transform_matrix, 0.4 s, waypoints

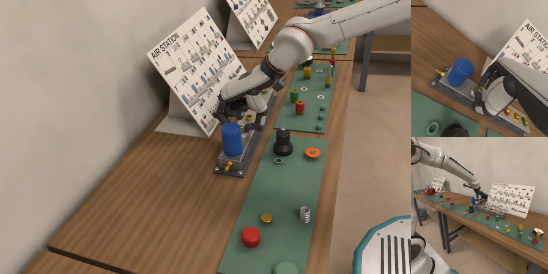R 666 66 44, 4 1 -100, 100 1 4, 9, tips 24 45 154, 25 89 157, 9 62 105, -14 57 91, -30 54 83. Base. Camera 396 801 598, 38 -72 -58, -92 -37 -13
matrix: -0.014 0.999 0.039 0.666 1.000 0.014 0.007 0.066 0.006 0.039 -0.999 0.044; gripper: 0.009; thumb: 0.024 0.045 0.154; index: 0.025 0.089 0.157; middle: 0.009 0.062 0.105; ring: -0.014 0.057 0.091; little: -0.030 0.054 0.083
base: 0.000 0.000 0.000

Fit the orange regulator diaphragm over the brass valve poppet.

matrix: -0.013 1.000 0.004 0.666 1.000 0.013 0.001 0.066 0.001 0.004 -1.000 0.068; gripper: 0.010; thumb: 0.024 0.044 0.155; index: 0.025 0.088 0.157; ring: -0.014 0.057 0.094; little: -0.030 0.055 0.085
